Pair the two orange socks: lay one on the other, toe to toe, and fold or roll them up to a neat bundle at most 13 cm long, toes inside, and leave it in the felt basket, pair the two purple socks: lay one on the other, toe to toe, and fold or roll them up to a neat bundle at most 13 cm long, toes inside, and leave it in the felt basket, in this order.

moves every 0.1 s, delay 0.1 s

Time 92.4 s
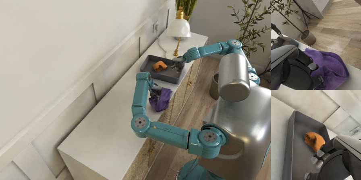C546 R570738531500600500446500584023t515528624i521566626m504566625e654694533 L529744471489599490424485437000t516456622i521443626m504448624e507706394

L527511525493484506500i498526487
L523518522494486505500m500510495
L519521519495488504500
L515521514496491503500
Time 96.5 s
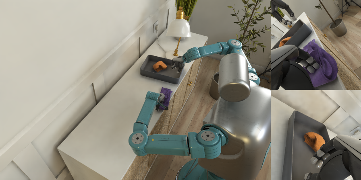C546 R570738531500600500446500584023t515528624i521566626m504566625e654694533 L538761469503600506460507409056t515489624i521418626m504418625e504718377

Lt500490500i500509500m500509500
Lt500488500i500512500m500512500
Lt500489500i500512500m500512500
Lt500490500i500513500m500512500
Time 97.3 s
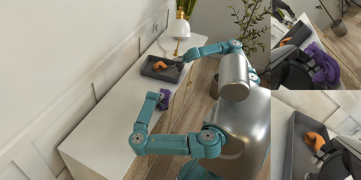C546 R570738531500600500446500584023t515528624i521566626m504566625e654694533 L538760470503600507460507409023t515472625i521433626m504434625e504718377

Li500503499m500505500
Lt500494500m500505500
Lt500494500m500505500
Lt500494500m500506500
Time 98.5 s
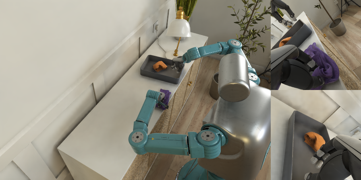C546 R570738531500600500446500584023t515528624i521566626m504566625e654694533 L538759470502600504460504409005t515458624i521437625m504438625e504718378

L510466523490500504500t505465479i499523490e507469543
L512469529488500505500e514466551
L514476533487500506500
L516488537485500507500
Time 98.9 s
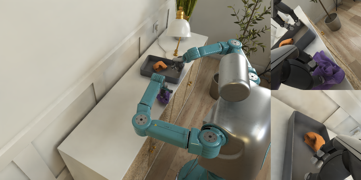C546 R570738531500600500446500584023t515528624i521566626m504566625e654694533 L542746480496599489460488409003t517457624i523438624m505439624e507706395

L516500538485500507500i497522491
L515511533487500506500e541487550
L512519526489500505500e539490539
L508520519493500504500e531497528
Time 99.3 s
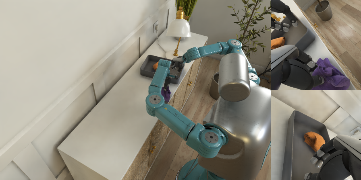C546 R570738532500600500446500584023t515528624i521566626m504566625e654694533 L548746493488595470461468413003t516457624i521439624m505440624e523698419

L505516513496500503500t504467481i500521491m500510496
L502509506t502481490i500513495m499504498
L500503502t500504499i501500500m499496501
Lt500517500i501492501m500491501
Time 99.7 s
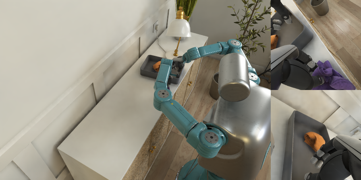C546 R570738532500600500446500584023t515528624i521566626m504566625e654694533 L551752498484591463463459416003t516458624i520439624m505440624e533698427

Lt500519500i501491501m500490501
Lt500518500i501491501
Lt500507500i500497500m500497500
Lt500501500
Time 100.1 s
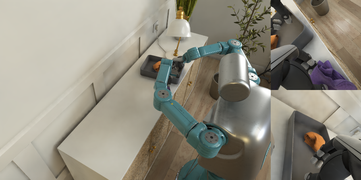C546 R570738531500600500446500584023t515528624i521566626m504566625e654694533 L550752498484592463463460416032t515477624i522430625m504430625e533698427

L501500503m500501500
L504499510i500501500
L507493516502500499500t500499500
L506480513507500497500
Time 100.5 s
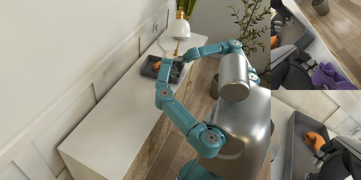C546 R570738531500600500446500584023t515528624i521566626m504566625e654694533 L552752501484592463463460416031t516477624i521430625m504430625e535698428

R498500497500499500500t500496500i500504500m500504500 L501470504511499496500
R493500488500495500500t500495500i500505500m500505500 L491471487512494496500
R489500481500491500500t500497500i500503500m500503500 L483479471511490496500e451492457
R486500475500489500500t500493500i500506500m500507500 L477489459508487497500
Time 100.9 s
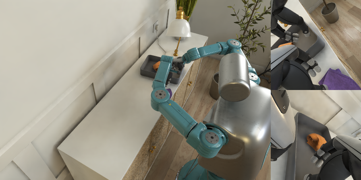C546 R569738529500600500442500581031t515524624i521570626m504570625e653694533 L551741500490597477466475409030t516476624i521431625m504431625e529695424

R485500472500488500500t500497500i500503500m500503500 L475496452506485497500
R485501471500487500500t500492500i500508500m500508500 L474500450505485498500
R484500471500487500500t500498500i500502500m500502500 L473500451505485498500
R484500471500487500500t500493500i500506500m500506500e481495498 L474499451505485499500e477499443
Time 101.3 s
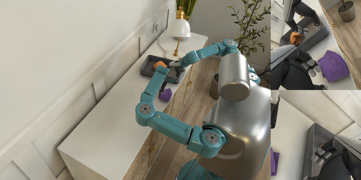C546 R562738517500600500428500570042t515519624i521576626m504576625e647694532 L540739481497599486485486402030t516476624i521431625m504431625e510694401

R484500471500487500500t500497500i500502500m500502500 L474499451505484499500e482498442
R485500472500487500500t500492500i500507500m500507500 L474499452504484500500
R484500472500487500500t501498500i500502500m500502500 L475500452504485500500
R485500473500488500500t501493500i500507500m500507500 L476500454504486500500
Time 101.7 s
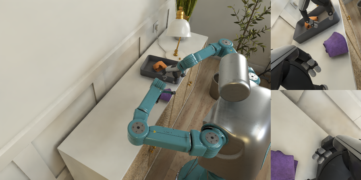C546 R556738507500600500418500557050t515514624i521579626m504580625e639693531 L530739464500600493505493400030t516476624i521431625m504431625e501695377

R486499475500489500500t500498500i500502500m500502500 L478500458504487501500
R489500481499491500500t500492500i500507500m500507500 L483499468503490501500
R493500488499494500500t500489500i500511500m500511500 L489499478502493500500
R497500494t500484500i500516500m500516500 L494500490
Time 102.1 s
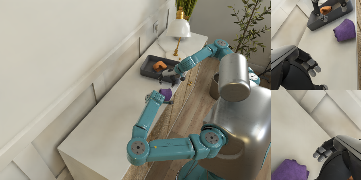C546 R550738496500600500409500542064t515507624i521587626m504587625e632693530 L520738446500600500525500403030t516476624i521431625m504431625e501697355

R499500498t500483499i500516499m500517500
Ri500511498m500512500
L500500500
hold
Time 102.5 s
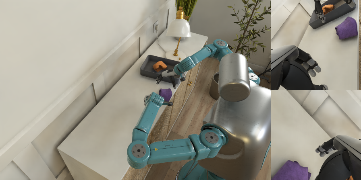C546 R549738495500600500409500541096t515490624i521604625m504604626e631693529 L519738444501600500526500404030t516476624i521431625m504431625e501697352

hold
R501508500500499500500t500499500
R503520499500498500500
R504530499500497500500
R503534499500497501500
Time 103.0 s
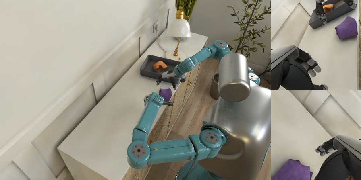C546 R549740495500600500408500540096t515488623i521604625m504606626e631695530 L519738444500600500526500404030t516476624i521431625m504431625e501697352

R502533499
R501528499
R500524500
R500522500501499501500
